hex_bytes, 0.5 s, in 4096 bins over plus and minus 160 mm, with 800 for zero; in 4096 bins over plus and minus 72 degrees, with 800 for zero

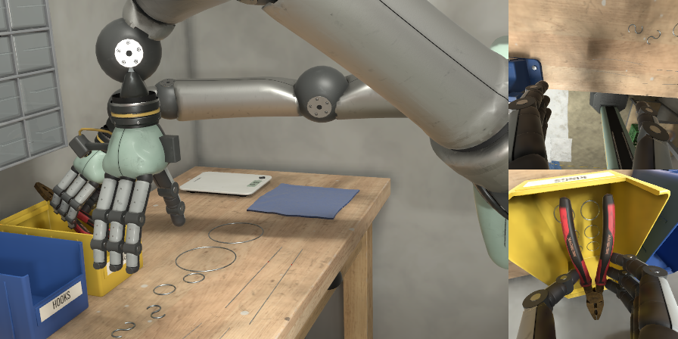R -364 394 1173, -54 84 7, -38 -17 -91, 39, tips 0 -30 144, 23 32 146, 0 27 146, -23 24 146. L -151 296 771, 0 100 0, 39 0 92, 126, tips 0 76 145, 23 -74 147, 0 -74 147, -23 -74 147. Camera 1412, -1 27 96, 100 6 0

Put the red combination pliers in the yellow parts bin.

91779DA218227FE7EBCF68008008008008008008008008008008008007FF7FF800800800800000800800800800800800800800800800800800
